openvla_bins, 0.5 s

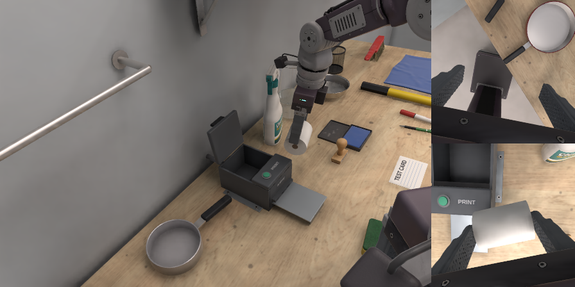R 220 -39 874, -1 73 68, 39 -62 68, 80. L 166 172 267, 12 76 64, -11 -63 77, 110. Camera 740, -11 -76 -64

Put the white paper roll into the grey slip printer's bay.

82 135 126 136 142 153 171 128 128 128 128 128 128 255
